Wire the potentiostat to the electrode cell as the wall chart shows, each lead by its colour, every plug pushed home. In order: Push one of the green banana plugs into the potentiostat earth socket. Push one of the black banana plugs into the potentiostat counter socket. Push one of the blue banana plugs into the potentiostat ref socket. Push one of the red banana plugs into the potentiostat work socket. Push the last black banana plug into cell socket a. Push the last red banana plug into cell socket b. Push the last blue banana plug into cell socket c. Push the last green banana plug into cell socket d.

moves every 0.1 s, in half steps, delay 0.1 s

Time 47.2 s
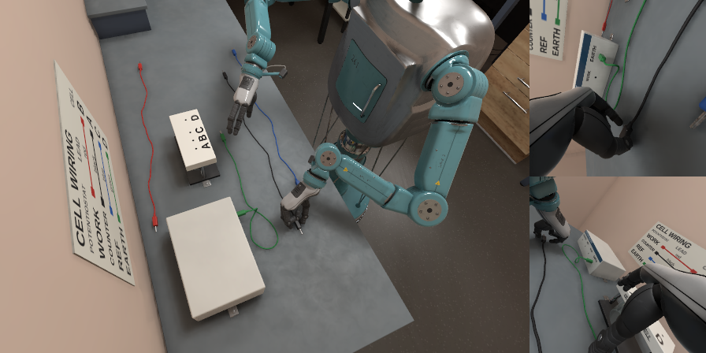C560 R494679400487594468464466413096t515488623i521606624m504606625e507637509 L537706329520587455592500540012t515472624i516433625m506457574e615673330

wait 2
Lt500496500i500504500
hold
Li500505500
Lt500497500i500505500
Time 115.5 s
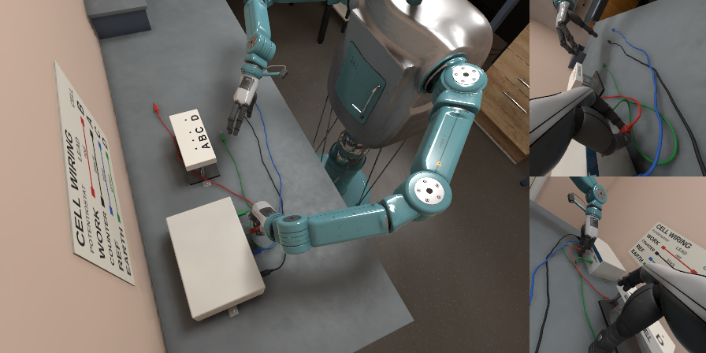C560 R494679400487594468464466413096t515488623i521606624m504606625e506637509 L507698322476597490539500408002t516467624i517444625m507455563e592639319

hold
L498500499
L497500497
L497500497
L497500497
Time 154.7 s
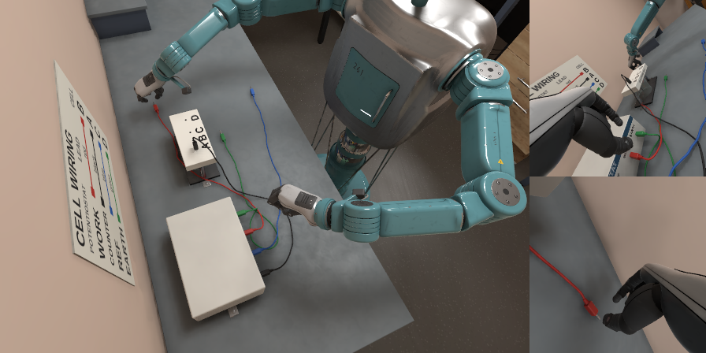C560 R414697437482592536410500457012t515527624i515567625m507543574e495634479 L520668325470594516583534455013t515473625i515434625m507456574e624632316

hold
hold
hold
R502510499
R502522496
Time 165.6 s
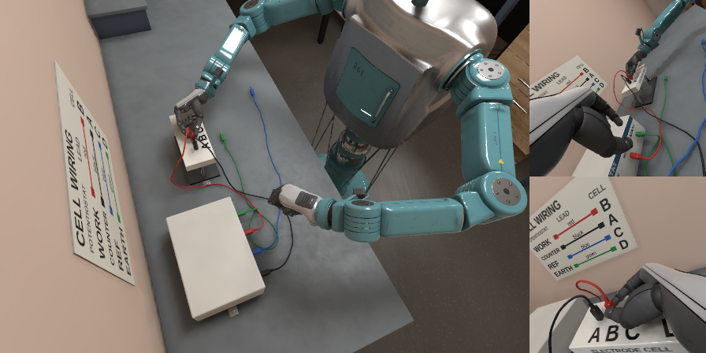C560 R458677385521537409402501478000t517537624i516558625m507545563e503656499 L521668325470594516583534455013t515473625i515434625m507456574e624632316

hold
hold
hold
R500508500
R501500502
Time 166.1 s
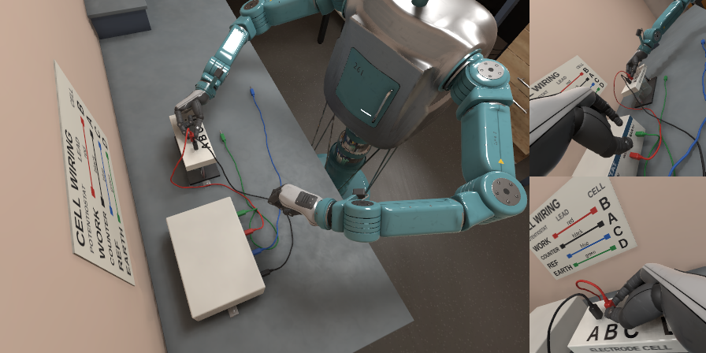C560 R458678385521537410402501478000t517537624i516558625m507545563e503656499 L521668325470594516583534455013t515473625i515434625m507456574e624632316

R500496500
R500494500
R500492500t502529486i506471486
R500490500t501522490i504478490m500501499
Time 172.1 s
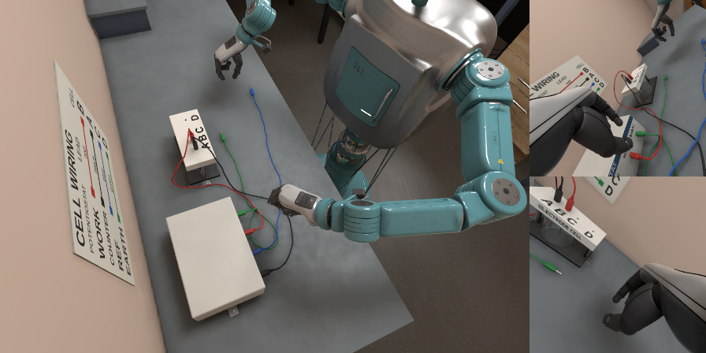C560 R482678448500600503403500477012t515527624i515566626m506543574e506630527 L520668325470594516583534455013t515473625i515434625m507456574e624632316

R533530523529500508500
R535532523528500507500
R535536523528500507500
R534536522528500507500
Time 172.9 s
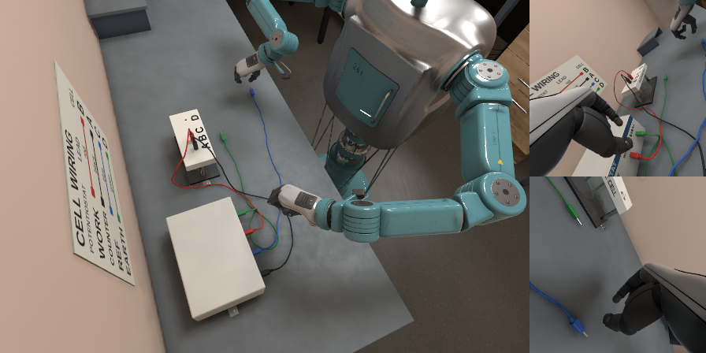C560 R495690458491592538403500476012t515527624i515566626m506543574e500636514 L520668325470594516583534455013t515473625i515434625m507456574e624633316

R524532509514500502500e486500463
R520530507511500501500e488494464
R515520506507500502500e491490472
hold
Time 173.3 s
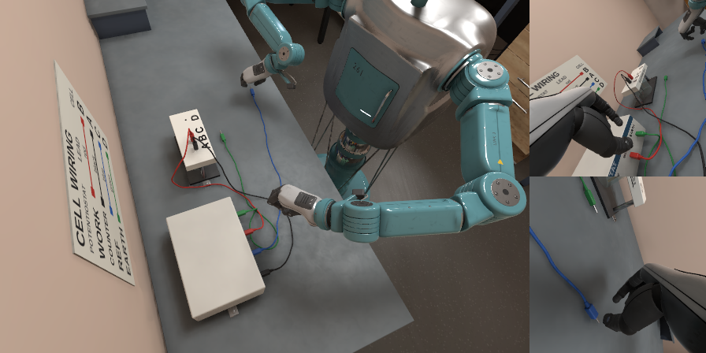C560 R500697460488587548403500476012t515527624i515566626m506543574e498636506 L520668325470594516583534455013t515473625i515434625m507456574e624632316

hold
hold
hold
R498518501500498500500e499498496
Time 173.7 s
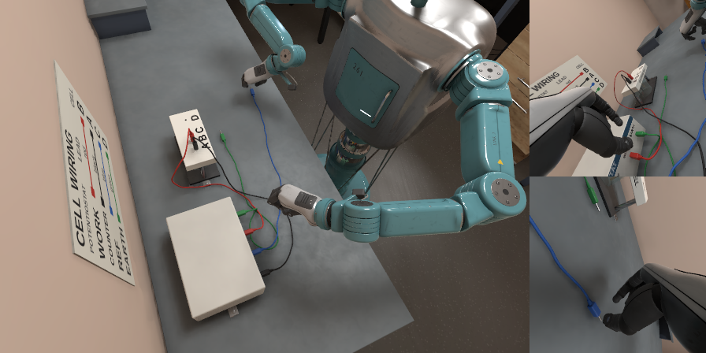C560 R501698461488587548403500476012t515527624i515566626m506543574e497635505 L520668325470594516583534455013t515473625i515434625m507456574e624633316

R498534504e498496491
R497538502500498500500
R498532501e497500487
R500524500
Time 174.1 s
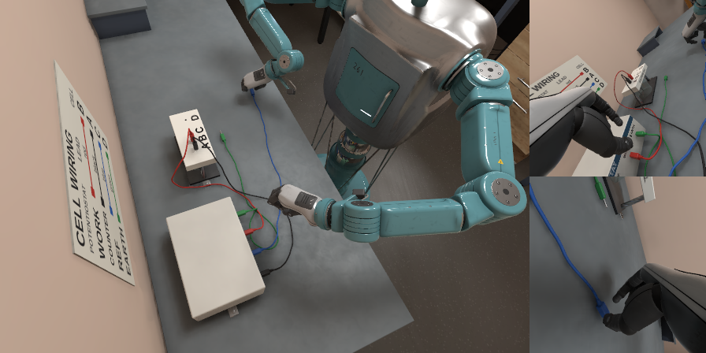C560 R500704461487587548403500475012t515527624i515566626m506543574e497635503 L520668325470594516583534455013t515473625i515434625m507456574e624632316

R500514500e497496490
R501508502
hold
hold
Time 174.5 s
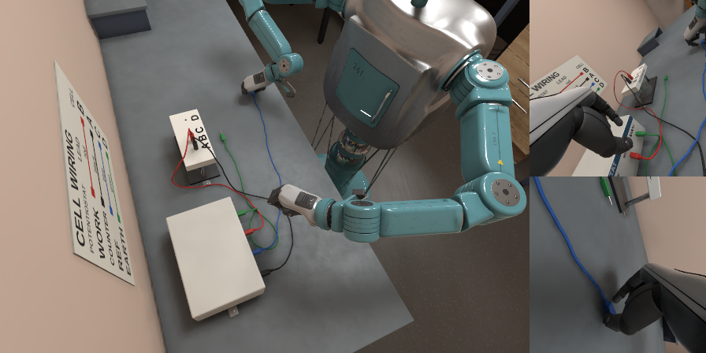C560 R500707461487587548403500475012t515528624i515566626m506543574e496634501 L520668325470594516583534455013t515473625i515434625m507456574e624633316

Rt500504500i500494500
hold
Ri501493500
Rt500503500i501492499
Rt500503500i501491499
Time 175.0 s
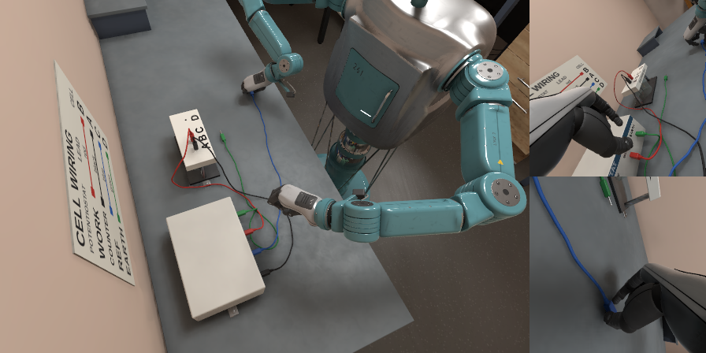C560 R500706461487587548403499475008t515531624i515564626m506543574e496634501 L520668325470594516583534455013t515473625i515434625m507456574e624633316

Rt500503500i501492499
Rt500504500i501493499
R503494500t501505499i502491497
R503478500t502518493i504479491m500500498
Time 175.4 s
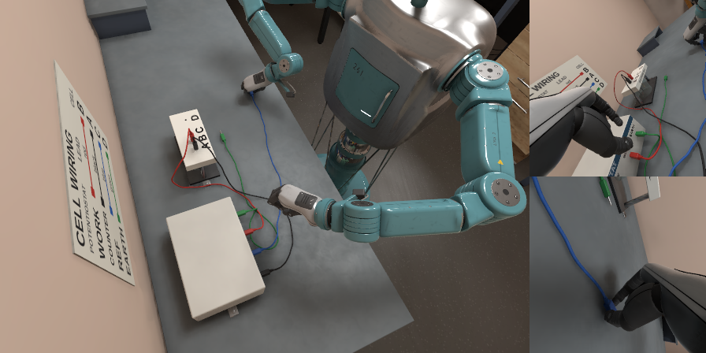C560 R500706461487587548403499475003t515533624i516559627m506543574e496634501 L520668325470594516583534455013t515473625i515434625m507456574e624633316

R500460500t504529487i506471485m500500497
R500452500t502522491i503479490m500500497e498468507
R499452498496500498500t502515495i502485494m500500497e500458513
R496456498486500495500t502514495m500500497
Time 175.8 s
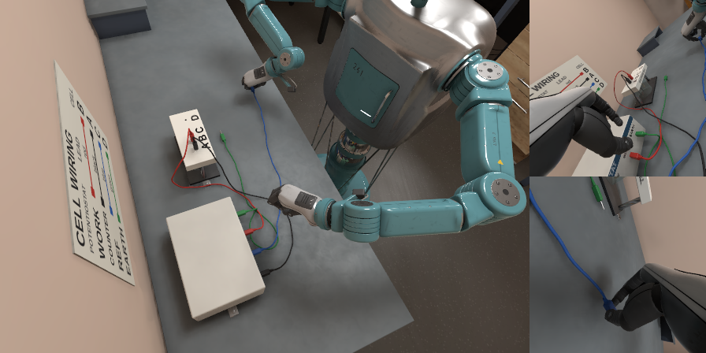C560 R501700461487587548403500475000t515534624i517556625m506544571e496630503 L520668325470594516583534455013t515473625i515434625m507456574e624633316

R492460493478500494500m500500497
R486466485474502492500i501485494m500500497
R482468476472502493500t503515495m500500497
R481470472472500493500m500500497
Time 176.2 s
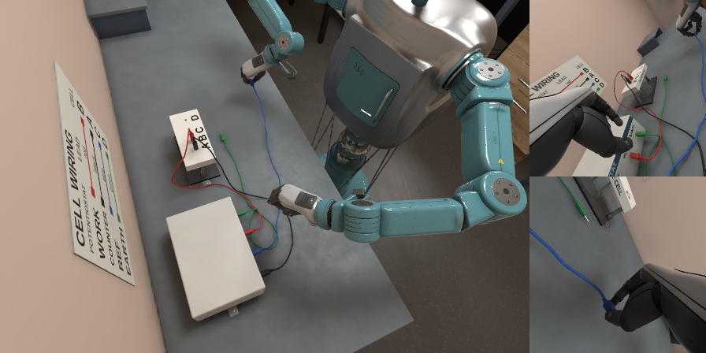C560 R499691459491593536403500475001t515534624i517556626m506544568e498624511 L520668325470594516583534455013t515473625i515434625m507456574e624632316

R477472470471500495500
R474476467470500493500m500501497
R472478463470500493500
R472480463472500493500
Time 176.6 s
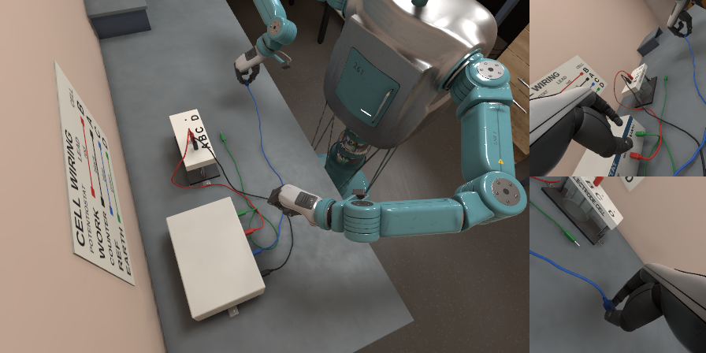C560 R495686452496599516403500475001t515534624i516556625m506544564e501622520 L520668325470594516583534455013t515473625i515434625m507456574e624632316

R473478465472500493500
R474476467470502493500
R474476467470502493500
R474476469471500495500
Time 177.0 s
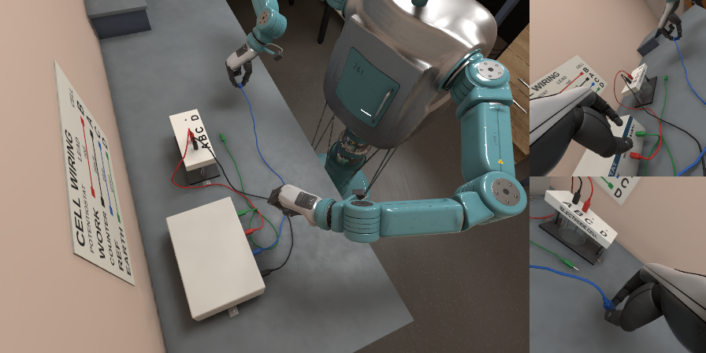C560 R489681443501600495403500476001t515534624i516556625m506545563e504621524 L520668325470594516583534455013t515473625i515434625m507456574e624632316

R475474471471500495500
R475472471472500493500
R475470471472500493500
R472472471470500493500
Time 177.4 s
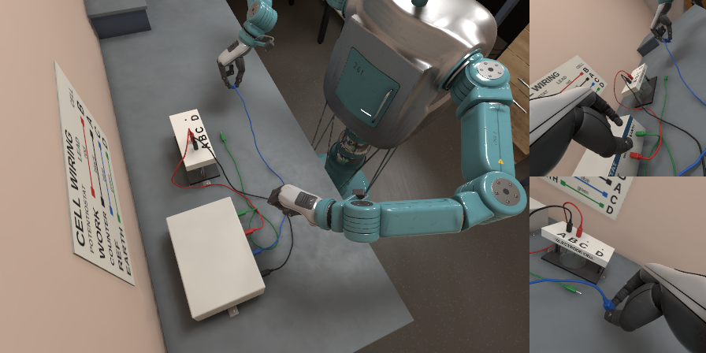C560 R484675436506597475403499476001t515534624i516556625m506545563e506621528 L520668325470594516583534455013t515473625i515434625m507456574e624632316

R473472471470502493500
R474472472471502492500
R474474469472500493500
R474476467471500495500
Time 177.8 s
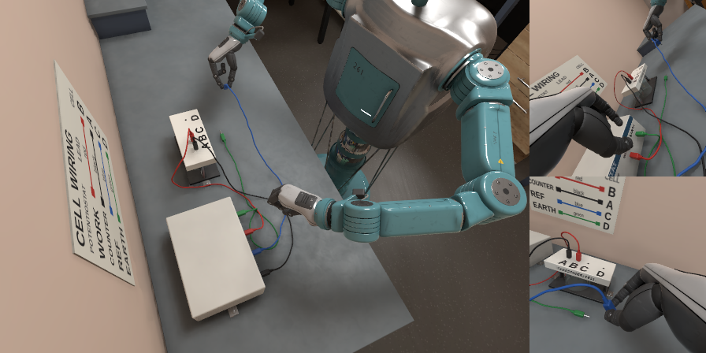C560 R479669429510589455403500477001t515534624i516556625m506545563e507622529 L520668325470594516583534455013t515473625i515434625m507456574e624632316

R475478464471500495500
R472482463471500495500
R470486460470502493500
R470492458471502492500t503517494i503484494
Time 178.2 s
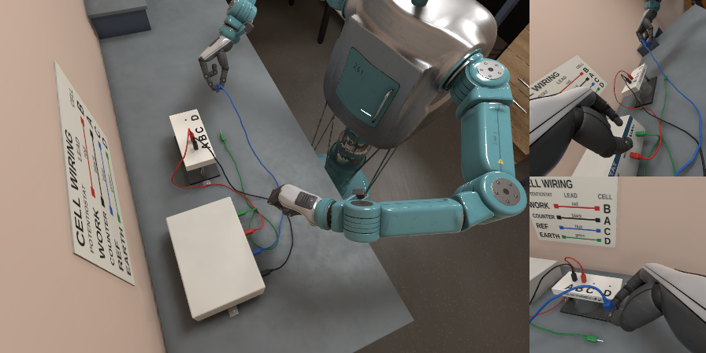C560 R473664421514577438403499477001t515534624i516556625m506545563e506623528 L520668325470594516583534455013t515473625i515434625m507456574e624632316

R469496453472500493500t503520493i504481492e484506472
R468500449472500493500t503519493i503482492
R465506441472502493500t502516494i498483492
R463512432474502495500t506518493i494480490
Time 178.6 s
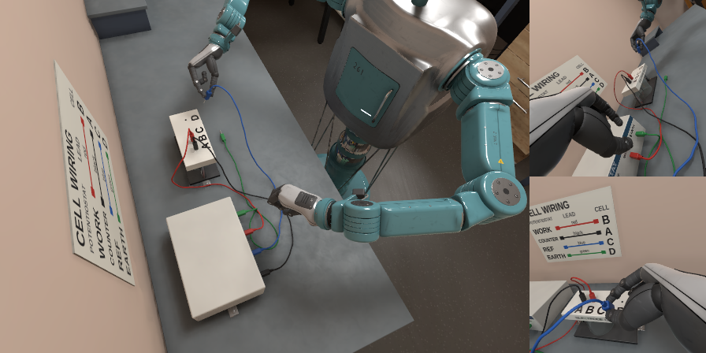C560 R467662410518562423403500477000t513536623i526555626m506545563e503625522 L520668325470594516583534455013t515473625i515434625m507456574e624632316

R465516431476500495500t508521492i501476489
R469518440479502496500t508526489i504474487
R472518456482502496500t508529487i504471485
R474518472485502497500t508532485i505469483
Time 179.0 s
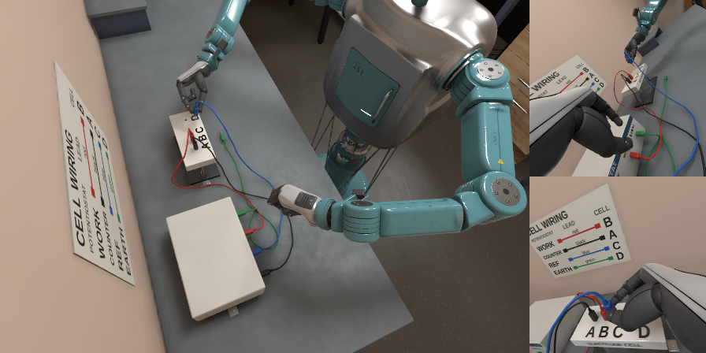C560 R460665396520547414403500478001t514535623i518556625m506545563e498632511 L520669325470594516583534455013t515473625i515434625m507456574e624632316

R478520484489502499500t507529486i505472485
R484526492t505523491i504479491m500501499e503536488
R490524497t503515495i502486495
Rt502514495
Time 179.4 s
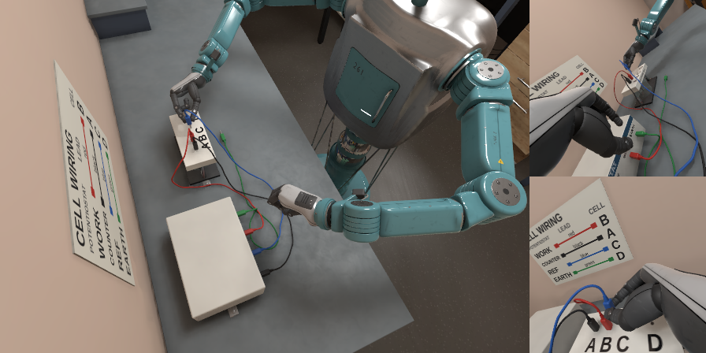C560 R455669392520540410402500478001t518535624i516556625m506545563e498639506 L520669325470594516583534455013t515473625i515434625m507456574e624632316

hold
Rt501514495
hold
hold
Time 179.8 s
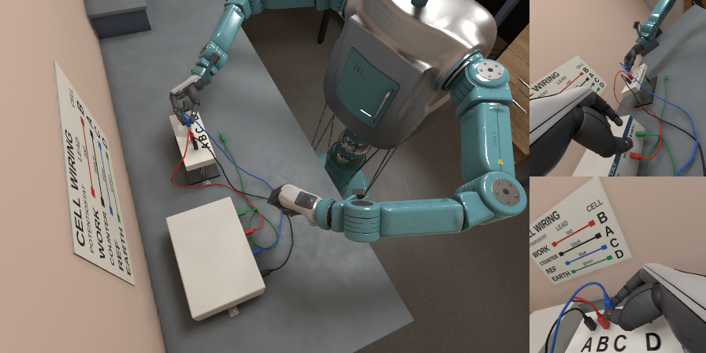C560 R455670392520540410402500479001t518535623i516557626m506546562e498641505 L520668325470594516583534455013t515473625i515434625m507456574e624632316

Rt500513496i503484494m500499501
hold
hold
hold
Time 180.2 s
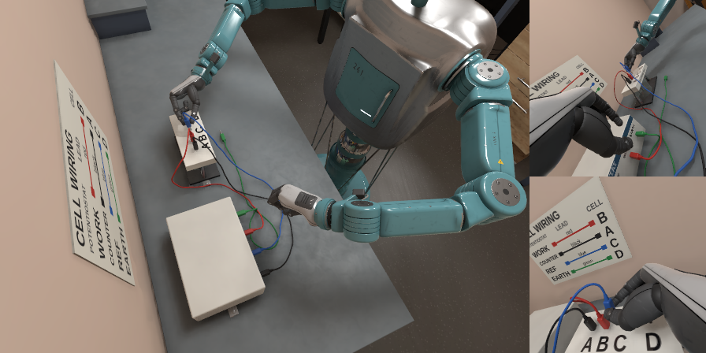C560 R455670392520540410402500479001t518534624i516557626m507545563e498641505 L520668325470594516583534455013t515473625i515434625m507456574e624632316

hold
hold
hold
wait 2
Rt499514495
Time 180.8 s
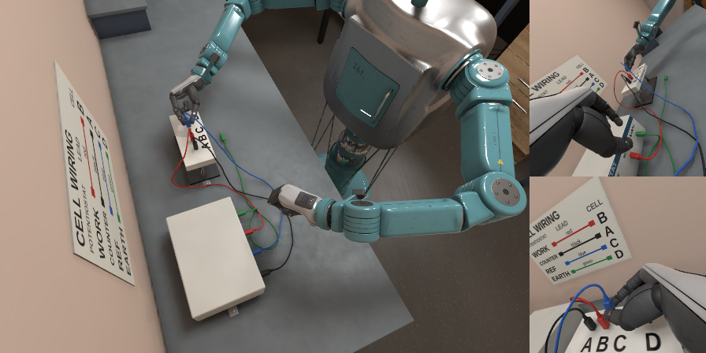C560 R455670392520540410402500479001t518534624i516557626m507545563e498641505 L520668325470594516583534455013t515473625i515434625m507456574e624632316

hold
L504500502
R500502500502500503500e503508500 L516500508
R500504500504500509500 L531500514
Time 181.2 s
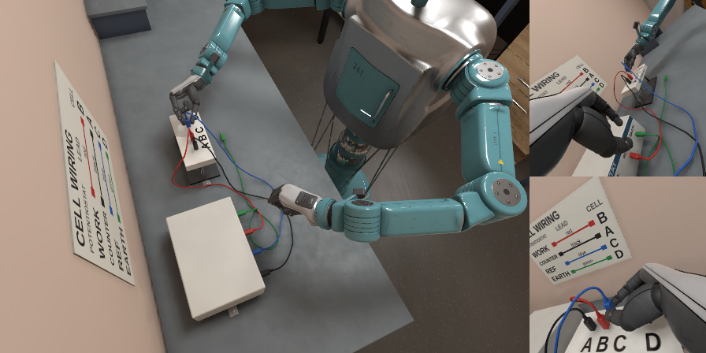C560 R455671392519540410402500479001t515534624i517557626m507545563e498641505 L521668325470594516583534455013t515473625i515434625m507456574e624632316

R501506502503500510500 L538500516
R501504502503500510500e506518501 L538500516
R500506500504500509500 L537500515
R500504500504500509500 L534500514
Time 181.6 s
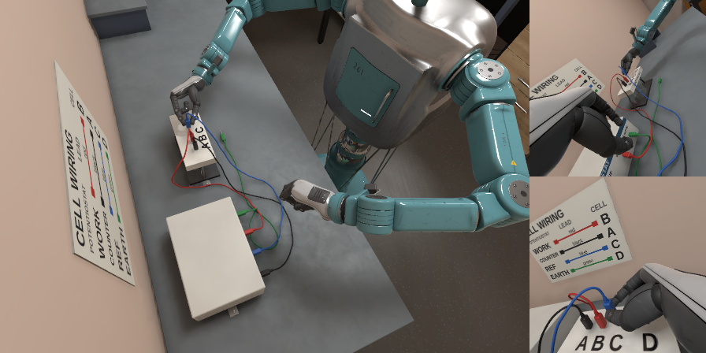C560 R455672392516544412403493479001t515535624i517557626m507545563e500644506 L529668329469594516583534455013t515473625i515434625m507456574e632632314

R500502500 L520500510
hold
Rt502514496
hold
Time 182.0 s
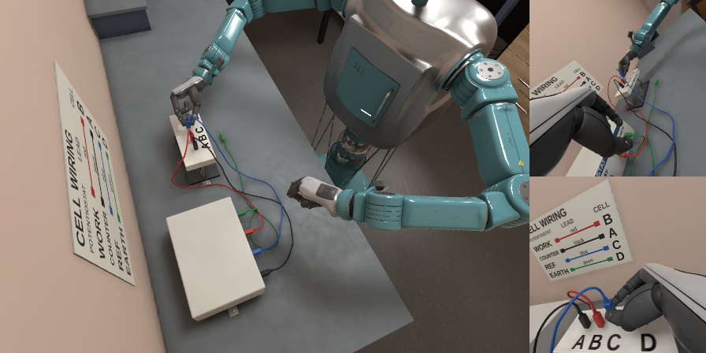C560 R455672392515546412403490478001t515535624i517557626m507545563e500645506 L532668330470594516583534455013t515473625i515434625m507456574e636631314

hold
R500502500500500497500
R500502500501500494500
R500502500502500493500
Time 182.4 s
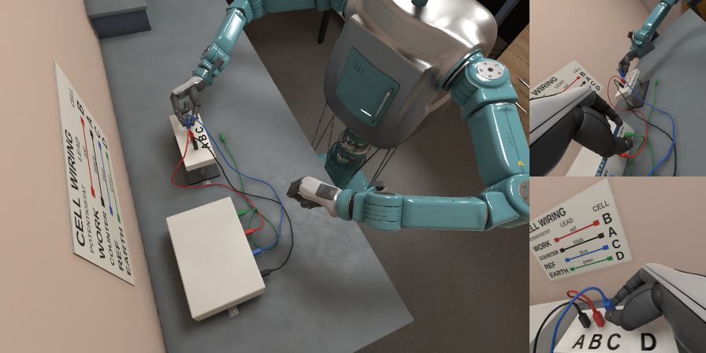C560 R455673392516546412403492478001t515534624i517557626m507545563e500645506 L532668330470594516583534455013t515473625i515434625m507456574e636631314

R500500500502500493500
R500500500502500493500
R498502501502500493500t503514495
R498502501
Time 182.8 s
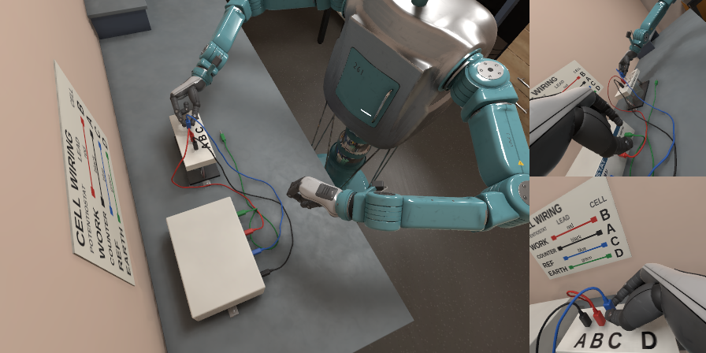C560 R455673392518546413402497478001t515534624i517557626m507545563e499642505 L532668330470594516583534455013t515473625i515434625m507456574e636631314

hold
hold
hold
R502502499
R503504498
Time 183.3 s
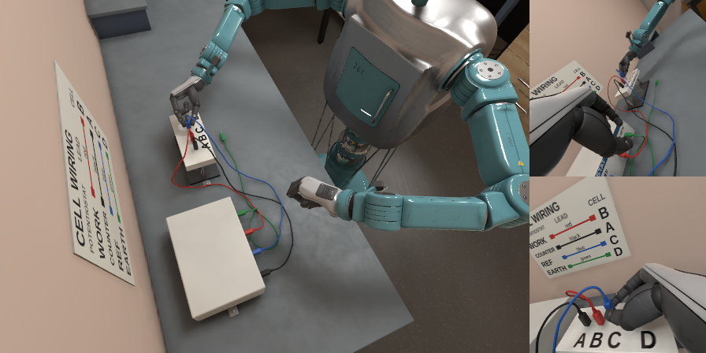C560 R455673392518546413402498478001t516534624i517557626m507545563e499641505 L532668330470594516583534455013t515473625i515434625m507456574e636631314

R503506498
R502506499
R499506498
R500506500
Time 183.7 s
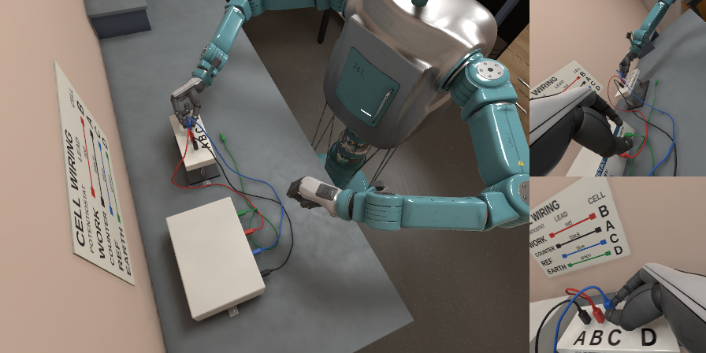C560 R455674392518546413402498478001t516534624i517557626m507545563e499642505 L532668330470594516583534455013t515473625i515434625m507456574e636631314

hold
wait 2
L502500499
R500502500
R500506500
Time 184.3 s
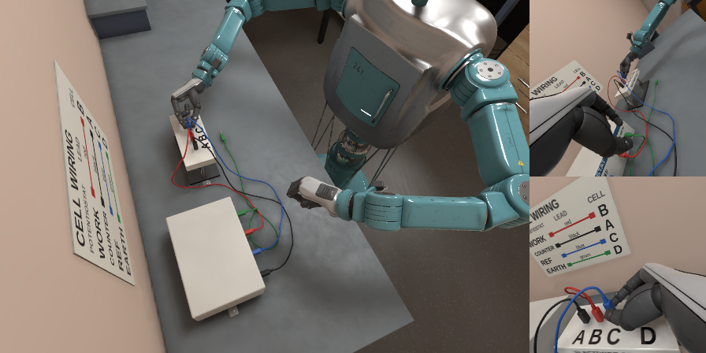C560 R455675392518546413402498478001t516534624i517557626m507545563e499643505 L532668330470594516583534455013t515473625i515434625m507456574e636631314

R502508499
R500510500
R500512500t502516494i502483493
R500514500t502519493i503479491
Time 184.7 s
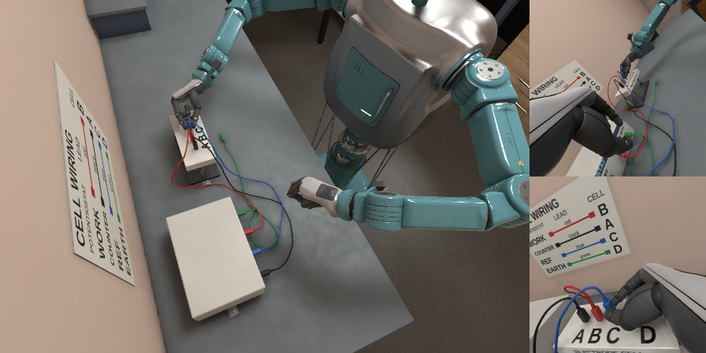C560 R455676392518546413402498478001t516535624i517557626m507545563e499644504 L532668330470594516583534455013t515473625i515434625m507456574e636631314

R502516499t502522491i504476489
R500514500t503525489i505473487
R500514500t503528487i504470484
R499518498t503530485i505467481
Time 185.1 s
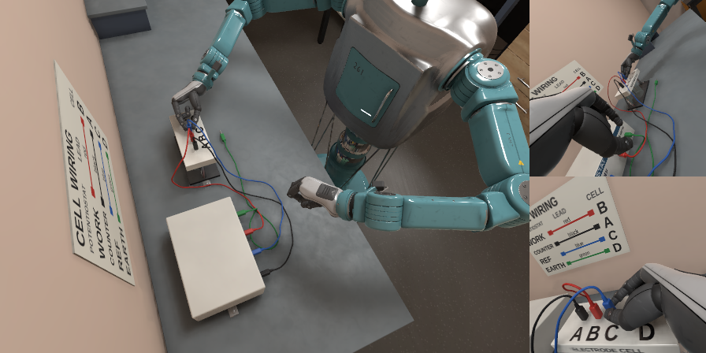C560 R455677392518546413402498478000t517535623i518557626m507545563e499645504 L532668330470594516583534455013t515473625i515434625m507456574e636631314

R502520499
R503522500i506468482
R502522499
R502524499
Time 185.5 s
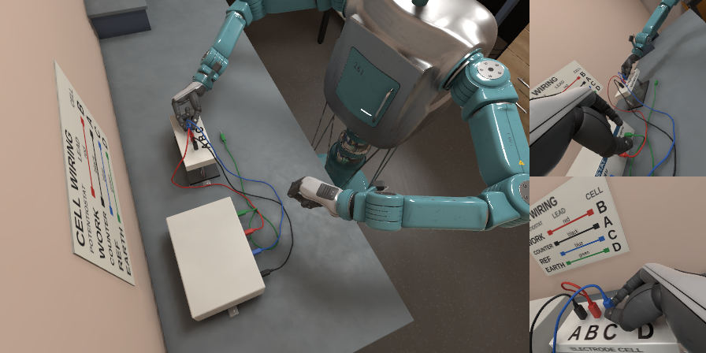C560 R455678392518545413402497478000t517536623i517556626m507545563e500646504 L532668330470594516583534455013t515473625i515434625m507456574e636631314

hold
R503518498
hold
hold
R503508498
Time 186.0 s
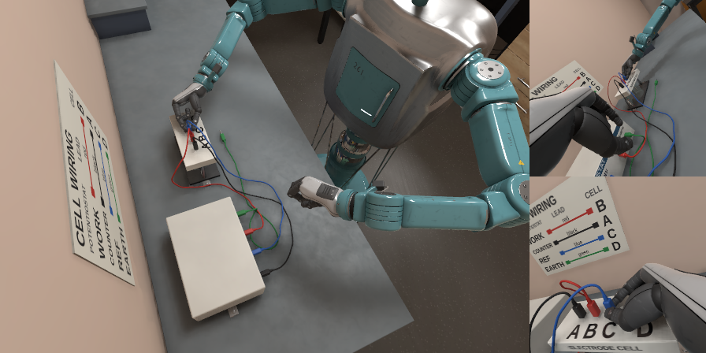C560 R455679392518545413402497478000t517536623i517556626m507545563e500646504 L532668330470594516583534455013t515473625i515434625m507456574e636631314

R503500498
R502496499
R502492499
R502490499
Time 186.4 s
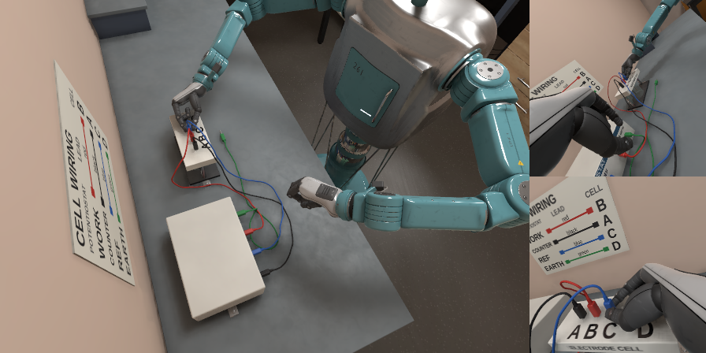C560 R455678392518546413402498478000t516536623i516557626m507545563e500646504 L532668330470594516583534455013t515473625i515434625m507456574e636632314

R502490499t504527488i506470484
R502490499t505530486i507467481
hold
Ri507467482
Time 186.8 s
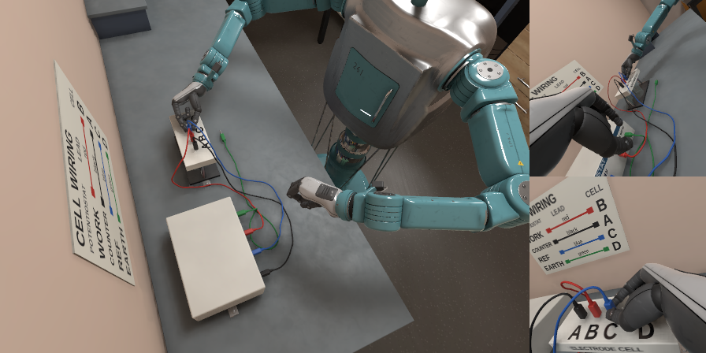C560 R455678392518547414402498478000t514536623i516557626m507545563e499645504 L532668330470594516583534455013t515473625i515434625m507456574e636631314

hold
hold
R502496499
R500502500
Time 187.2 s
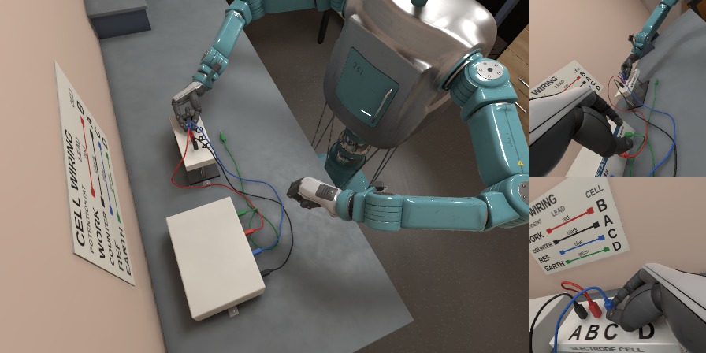C560 R455678392518547413402498478000t514536623i516557626m507545563e499645504 L532668330470594516583534455013t515473625i515434625m507456574e636631314

hold
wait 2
Rt503516495i503482493 L500500500
Rt499500500i500499500
Rt500499500i500501500
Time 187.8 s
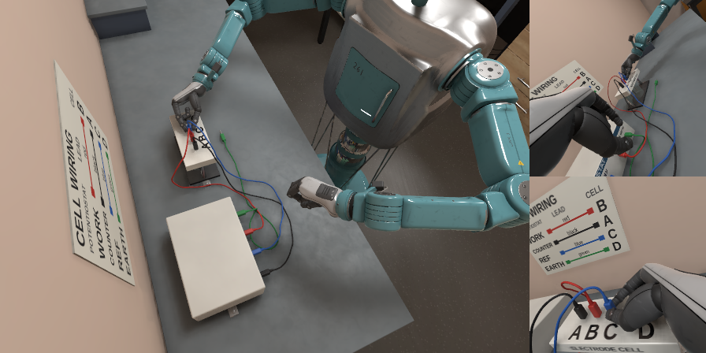C560 R455678392518546413402498478001t514535623i516557626m507545563e499645504 L532668330470594516583534455013t515473625i515434625m507456574e636631314

R502502499t500499500i500501500
Rt501499499i500501499
Rt501498499i500502499
Rt501492500i499509499m500498503
